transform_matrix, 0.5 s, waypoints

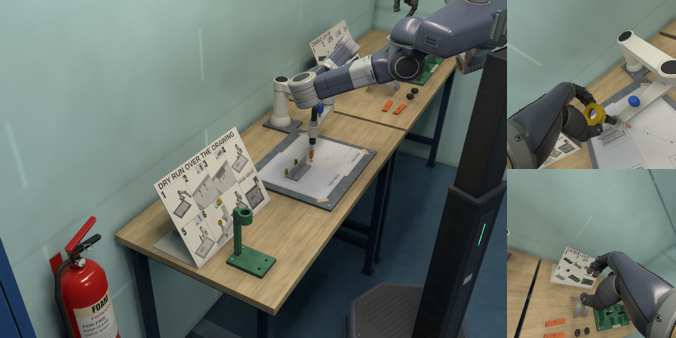R 558 -361 504, 34 0 -94, 94 0 34, 41, tips 15 19 124, 23 74 125, 6 75 125, -10 40 66, -22 39 59. L 501 154 310, 0 1 -100, -93 -36 0, 41, tips 15 -19 124, 23 -75 125, 7 -75 125, -10 -43 56, -22 -42 51. Base. Camera -777 1390 1161, 67 -49 -56, -60 -80 0
right matrix: 0.001 0.940 0.342 0.558 1.000 -0.002 0.001 -0.361 0.002 0.342 -0.940 0.504; gripper: 0.041; thumb: 0.015 0.019 0.124; index: 0.023 0.074 0.125; middle: 0.006 0.075 0.125; ring: -0.010 0.040 0.066; little: -0.022 0.039 0.059
left matrix: 0.360 -0.933 -0.003 0.501 -0.933 -0.360 0.006 0.154 -0.007 0.001 -1.000 0.310; gripper: 0.041; thumb: 0.015 -0.019 0.124; index: 0.023 -0.075 0.125; middle: 0.007 -0.075 0.125; ring: -0.010 -0.043 0.056; little: -0.022 -0.042 0.051
base: 0.000 0.000 0.000

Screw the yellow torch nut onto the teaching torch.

right matrix: 0.001 0.940 0.342 0.557 1.000 -0.001 0.001 -0.359 0.001 0.342 -0.940 0.504; thumb: 0.015 0.018 0.124; little: -0.021 0.039 0.060
left matrix: 0.373 -0.928 -0.003 0.499 -0.928 -0.373 0.005 0.153 -0.006 0.001 -1.000 0.279; gripper: 0.026; thumb: 0.017 -0.036 0.121; index: 0.022 -0.066 0.124; middle: 0.006 -0.068 0.123; ring: -0.011 -0.042 0.056; little: -0.021 -0.041 0.052
